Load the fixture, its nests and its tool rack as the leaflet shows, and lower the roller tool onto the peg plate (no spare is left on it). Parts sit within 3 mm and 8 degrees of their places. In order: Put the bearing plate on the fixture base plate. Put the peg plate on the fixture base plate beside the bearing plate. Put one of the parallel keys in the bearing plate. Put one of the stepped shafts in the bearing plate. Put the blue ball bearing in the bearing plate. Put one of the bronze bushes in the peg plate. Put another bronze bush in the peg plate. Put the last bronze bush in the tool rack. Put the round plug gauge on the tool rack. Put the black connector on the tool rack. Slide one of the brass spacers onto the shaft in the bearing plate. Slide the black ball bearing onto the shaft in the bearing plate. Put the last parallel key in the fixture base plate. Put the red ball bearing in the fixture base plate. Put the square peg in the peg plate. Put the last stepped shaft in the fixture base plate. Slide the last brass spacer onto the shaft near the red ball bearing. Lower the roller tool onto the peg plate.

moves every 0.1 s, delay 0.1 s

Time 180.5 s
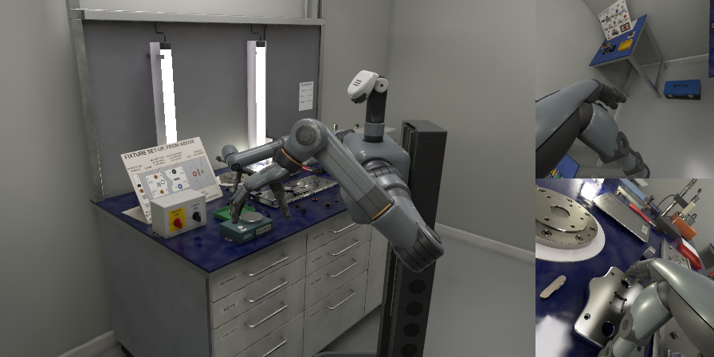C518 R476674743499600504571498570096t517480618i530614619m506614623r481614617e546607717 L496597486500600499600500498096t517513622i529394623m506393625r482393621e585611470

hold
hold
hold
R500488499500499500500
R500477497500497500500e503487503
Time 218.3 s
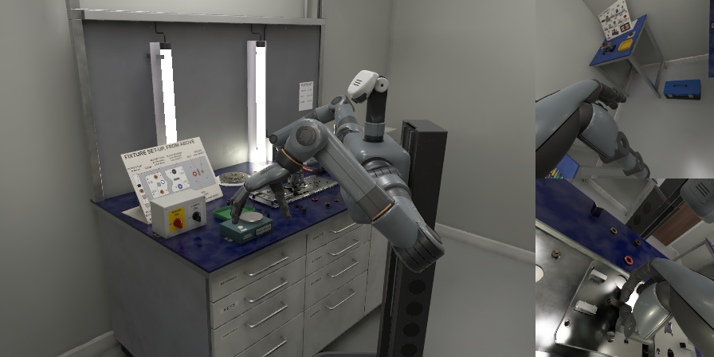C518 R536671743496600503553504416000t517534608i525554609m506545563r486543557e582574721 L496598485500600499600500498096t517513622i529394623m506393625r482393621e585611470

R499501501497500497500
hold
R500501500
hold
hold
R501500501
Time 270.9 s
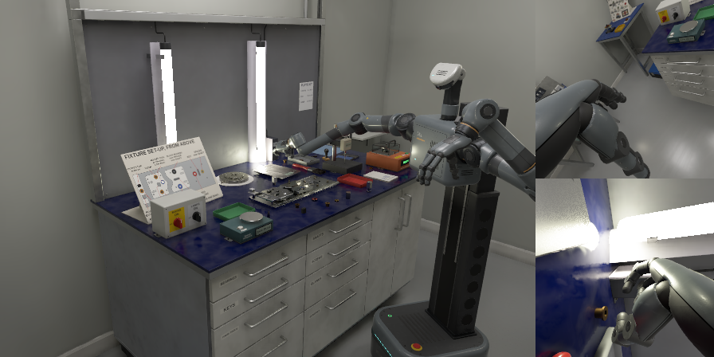C518 R528668872517570569410483540018t517523608i526570609m506544575r487540566e620606796 L628597555500600500597500525096t517513622i529394623m506393625r482393621e717611564

R506508507502502499500
hold
hold
hold
R500506499
R500512499
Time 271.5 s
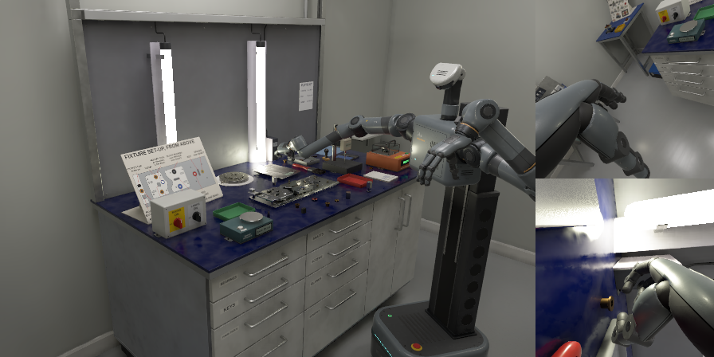C518 R530671874520568570411482542018t517523608i526570609m506544575r487540566e619609795 L628598555500600500597500525096t517513622i529394623m506393625r482393621e717611564

R500513499
R500509500
R500505500
R500502500
R500501500
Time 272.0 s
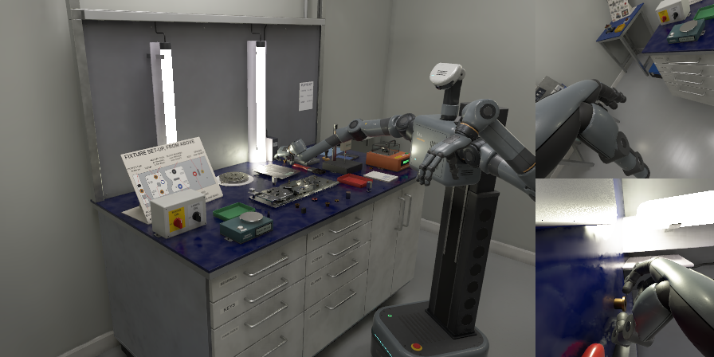C518 R530676874520568570411483542018t517523608i526570609m506544575r487540566e618613793 L628598555500600500597500525096t517513622i529394623m506393625r482393621e717611564

hold
hold
hold
Rt500505500i499495500
hold
hold
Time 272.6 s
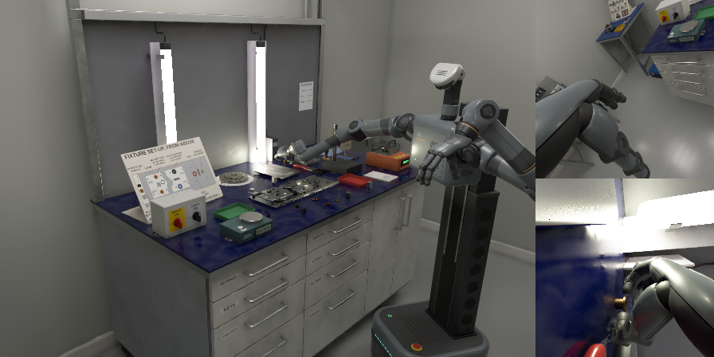C518 R530676874520568570411482542014t517525608i526568609m506544575r487540566e618614793 L628598555500600500597500525096t517513622i529394623m506393625r482393621e717611564

Ri499495500
Rt500501500
Rt500501500i499495500
Rt500498500i500499500
Rt501502498i500498498m500500499r500500499
Rt501506497i500495497m500500497r500500497
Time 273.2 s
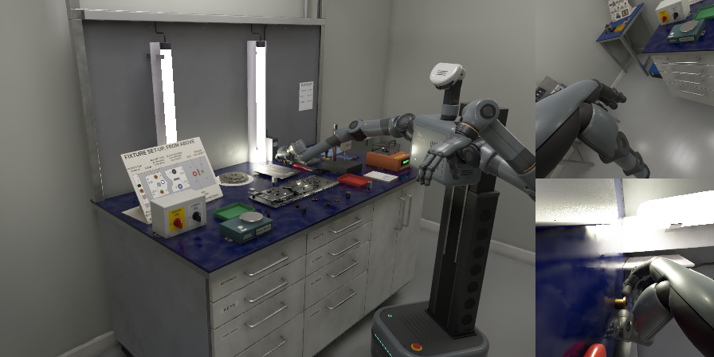C518 R530676874520568570411482542009t517527608i525562609m506544575r487540566e618614793 L628598555500600500597500525096t517513622i529394623m506393625r482393621e717611564

Rt501508497i499494497
R500499500m500500497r500500497
R500496500t501508498i499492497m500500497r500500497
R500493500m500500497
R500490500m500500497r500500497
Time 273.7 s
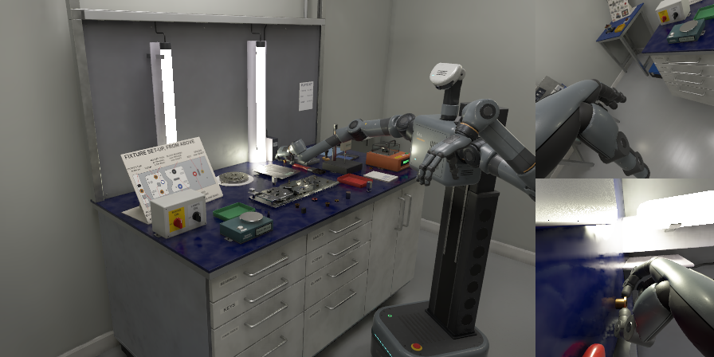C518 R530676874520568570411483542006t517529607i525561608m506544571r487540562e618613793 L627598555500600500597500525096t517513622i529394623m506393625r482393621e717611564

R501488500t502509497i499492497m500500497r500500497
R501487500m500500497
R500489500m500500497r500501498
hold
Ri499491496m500500497r500501498
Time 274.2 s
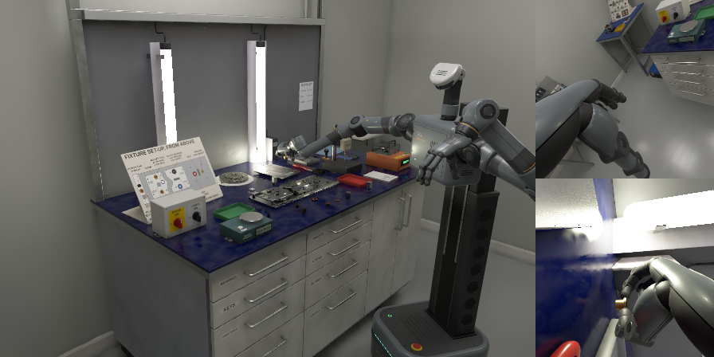C518 R530670874520568570411482542006t516530607i525560609m506544566r487541558e620609796 L628598555500600500597500525096t517513622i529394623m506393625r482393621e717611564

hold
hold
R496496493500498501500
R491493484500495501500
R486492475501492501500e504484504
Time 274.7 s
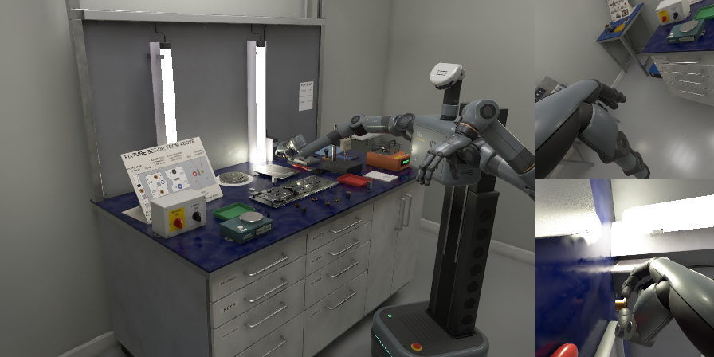C518 R529669872518568571410482540006t516529607i525560609m506544563r487542557e620608796 L627597555500600499597500525096t517513622i529394623m506393625r482393621e717611564

R483492468501491501500
R480492460501489501500
R479493455501487501500
R479494453501486501500
R480494452501485501500
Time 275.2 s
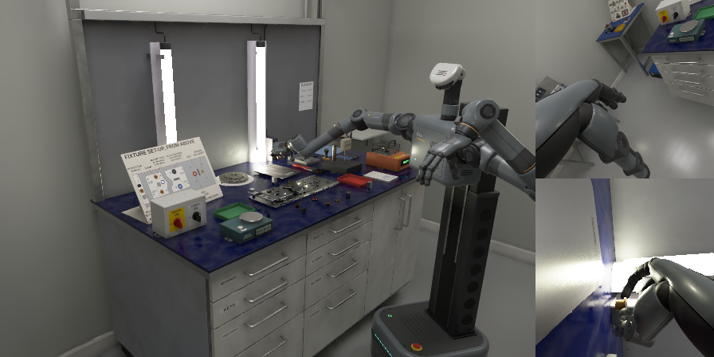C518 R518665852502567574404480521006t516529607i525560609m506544563r487542557e622601798 L627598555500600500597500525096t517513622i529394623m506393625r482393621e717611564

R482494450501485501500
R484494450501485502500
R486495450500485502500
R488496450500485502500
R490496449500485502500e500495500
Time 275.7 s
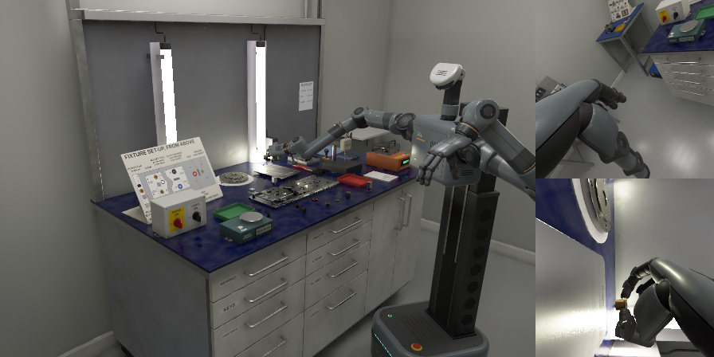C518 R508662825480566573403477494006t516529607i525560609m506544563r487542557e623598799 L628598555500600499597500525096t517513622i529394623m506393625r482393621e717611564

R492497448501485502500e499495498
R494497448501485502500
R496497448500484501500
R499497449500484501500
R501497448500484502500
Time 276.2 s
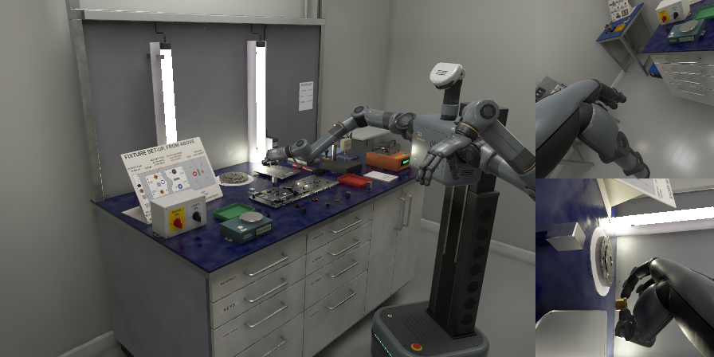C518 R504661796458564565409475466006t516529607i525560609m506544563r487542557e623597799 L627598555500600500597500525096t517513622i529394623m506393625r482393621e717611564

R503498448500485502500
R505498448499485502500
R507499449499484502500e499500500
R509498449500484502500e498499499
R511498450500485502500
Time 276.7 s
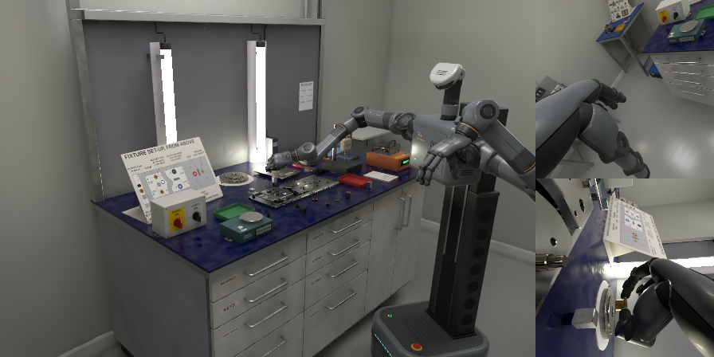C518 R506660768439562550424472442006t516529607i525560609m506544563r487542557e622598799 L627598555500600500597500525096t517513622i529394623m506393625r482393621e717611564

R513499450499485501500
R515499450499485501500
R516499451499486502500
R518500451499486502500e496504497
R519501453499486501500
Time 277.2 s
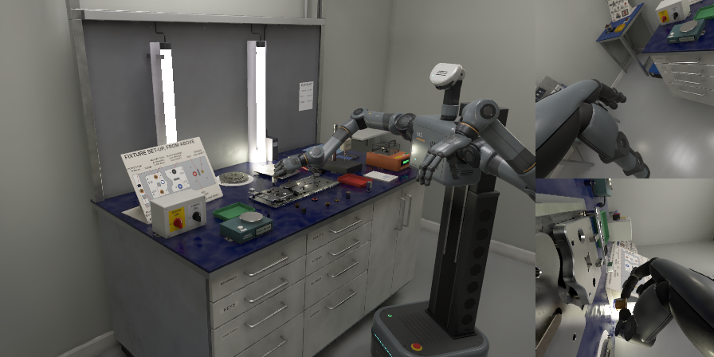C518 R513659740427560531443469424006t516529607i525560609m506544563r487542557e622600798 L628597555500600499597500525096t517513622i529394623m506393625r482393621e717611564

R519502456499487501500
R518504462499488501500
R514508472499491501500
R510510481500494501500
R505508491500497500500t503509497i499491494m500501500r500501500
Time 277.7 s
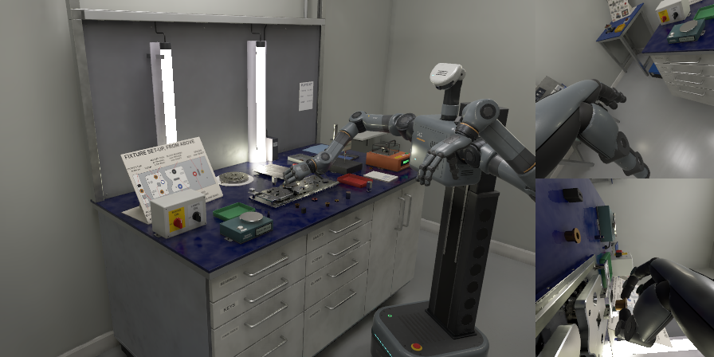C518 R521662720421559514460467414006t516529607i525560609m506544563r487542557e620604796 L628598555500600500597500525096t517513622i529394623m506393625r482393621e717611564

hold
R500500500
hold
R500500500501500499500
R499506499505500496500
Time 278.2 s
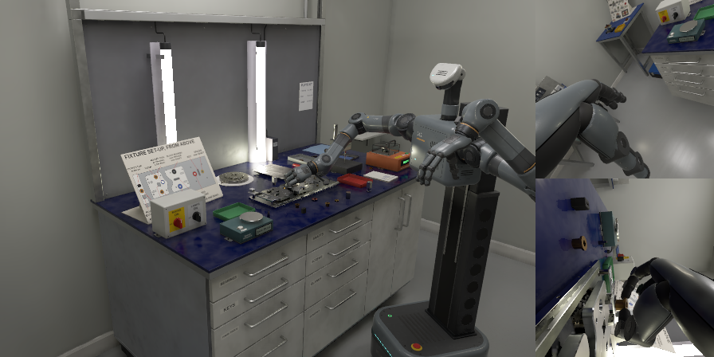C518 R522664718421560513461468414006t516529608i525559608m506545563r486543557e619606796 L628598555500600500597500525096t517513622i529394623m506393625r482393621e717611564

R499512498509500494500
R499512498508500494500
R499510499505499495500
R499507499502500497500
R500504500501500499500
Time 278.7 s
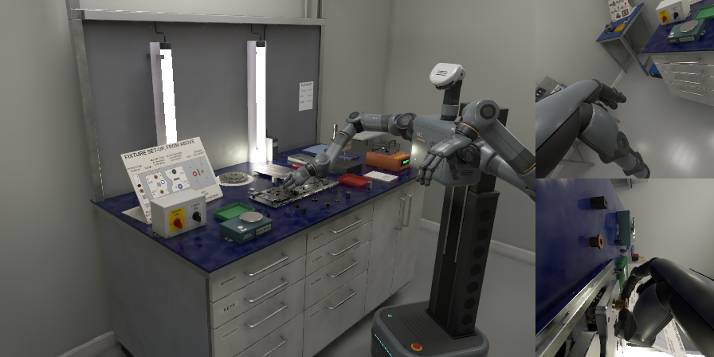C518 R522669718426565519460481411006t516529608i525559608m506545563r486543557e616603793 L627598555500600500597500525096t517513622i529394623m506393625r482393621e717611564

R499502500
hold
R499500499499500501500
R499501499498501502500
R500501500497501504500i499492496
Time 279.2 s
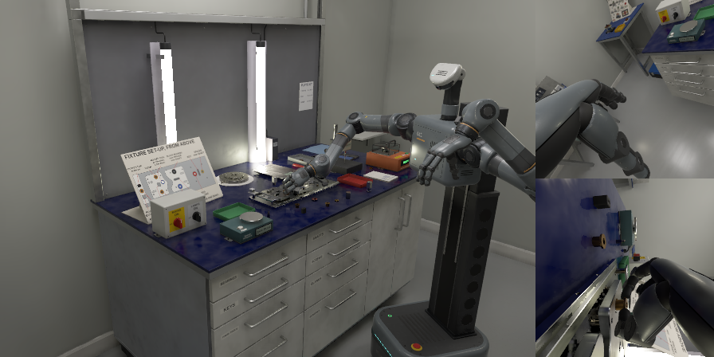C518 R521670717426564519460480411006t516529608i525559608m506545563r486543557e615604793 L628598555500600500597500525096t517513622i529394623m506393625r482393621e717611564

R501501501496500506500
R502501502496500506500e505508503
R502502502497500505500
hold
hold
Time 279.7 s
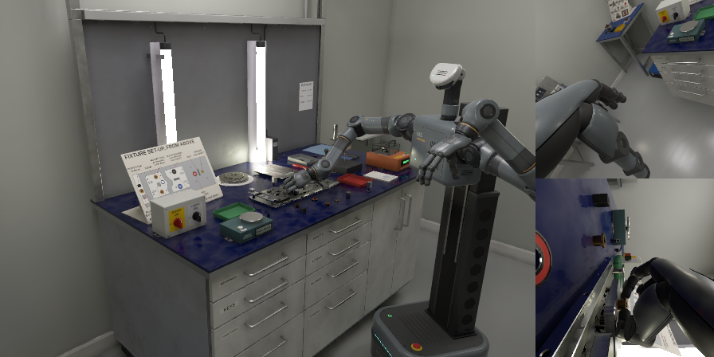C518 R522671718420558516461472412006t516529608i525559608m506545563r486543557e617609794 L628597555500600500597500525096t517513622i529394623m506393625r482393621e717611564

hold
Rt503507497i500494497
Rt501502499i500498499
Rt500499500i500501500
Rt500498500
Rt500498500i500501500
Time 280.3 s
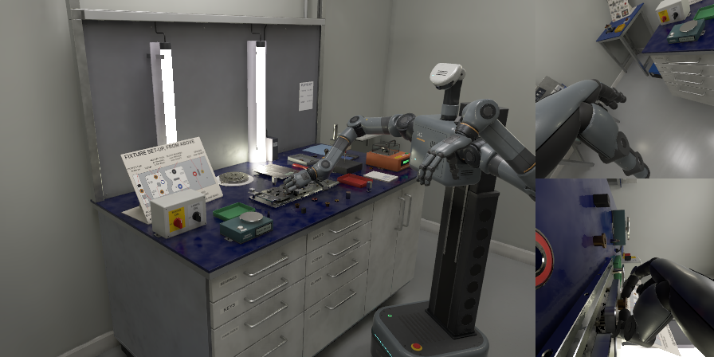C518 R522671718421558516461472412008t516528608i525561609m506545563r486543557e617609794 L628598555500600500597500525096t517513622i529394623m506393625r482393621e717611564

Rt500497500i500502500
Rt501494500i501507500m500500502r500499502
Rt501492501i501508500m500499505r500499505
Rt502493501m500500506r500499505
Rt502495500m500500506r500499506
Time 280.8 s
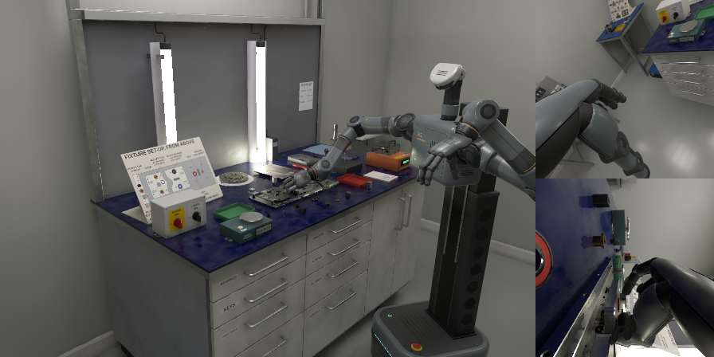C518 R522670717420558516461472412018t516522608i526568609m506544566r487541560e617609794 L628598555500600500597500525096t517513622i529394623m506393625r482393621e717611564

Rm500500506r500499505
Rt503498500m500499505r500499504
R500500501t503499500r500500503
R502492500499500499500t503500500m500500502
R504485499499499498500m500500501r500500501
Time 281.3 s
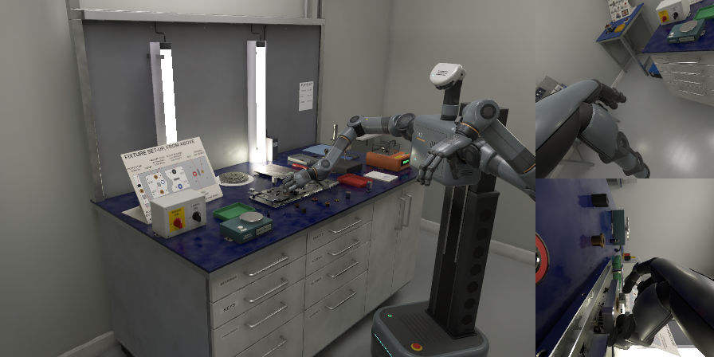C518 R522670718421559516461472412020t518520607i526570609m506544574r487540566e617609794 L628598555500600500597500525096t517513622i529394623m506393625r482393621e717611564

R510482496499498494500t500502500
R518486493499498490500t499503500
R524493490499497486500t498503500
R527499489498497483500
R529501489498497482500
